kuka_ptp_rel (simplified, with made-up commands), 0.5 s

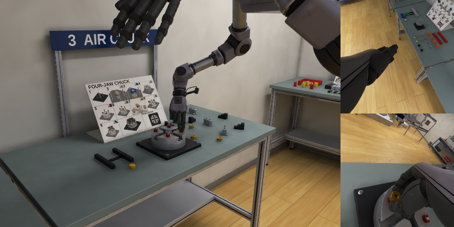R joints -29 31 99 69 -60 -84, 213 -339 952, -1 0 -100, 31 95 -1, 23, tips 15 26 124, 22 65 125, 5 64 125, -11 40 66, -27 37 59. L joints 21 46 134 57 -113 81, 447 331 1402, -6 -50 -87, -78 -52 35, 29, tips 55 -104 74, 30 -143 97, 5 -154 102, -20 -144 98, -44 -120 88. Torso joints 768. Base. Camera 556 882 1410, -22 -93 -30, -97 23 1

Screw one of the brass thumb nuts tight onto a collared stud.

R: PTP_REL {A1 -2.48, A2 -0.42, A3 1.50, A4 -2.10, A5 6.95, A6 8.29}
R: GRIP(3.8)
R: SET_thumb({thumb_x 2.7, thumb_y 27.8, thumb_z -12.6})
R: SET_index({index_x -2.0, index_y -16.6, index_z -6.3})
R: SET_middle({middle_x 0.0, middle_y -17.1, middle_z -8.8})
R: SET_ring({ring_x 0.1, ring_y 0.1, ring_z -5.4})
R: SET_little({little_x 0.1, little_y -0.1, little_z -3.3})
L: PTP_REL {A1 0.22, A2 -0.31, A3 -0.13, A4 -0.20, A5 -0.24, A6 -0.18}
L: GRIP(29.1)
